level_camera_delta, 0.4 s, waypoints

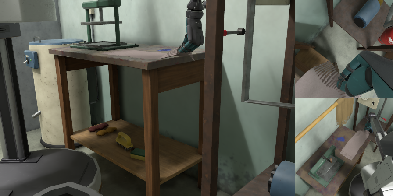R 148 136 1172, -50 67 55, 45 74 -50, 0, tips 15 41 123, 21 54 121, 3 50 124, -13 47 120, -27 60 108. Camera 978, -1 28 96, 100 3 0

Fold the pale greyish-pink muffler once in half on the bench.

R500500500500500500501t500504499i500497499m500497498r500500500l500499500
